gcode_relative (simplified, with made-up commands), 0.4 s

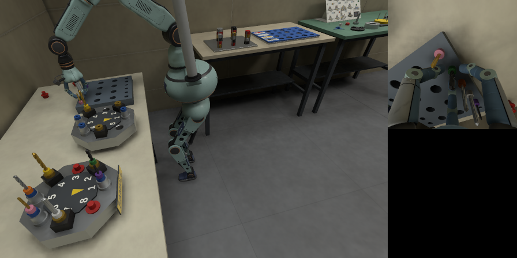R 497 211 926, 0 0 -100, 61 -79 0, 32, tips 0 -24 146, 20 12 147, -21 12 147. Base. Camera -39 1194 1437, -3 -77 -63, -100 8 -5

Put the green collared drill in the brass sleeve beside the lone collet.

G91 G1 X-0.2 Y-0.2 Z-11.3 A0.0 B0.0 C0.0 S31.6
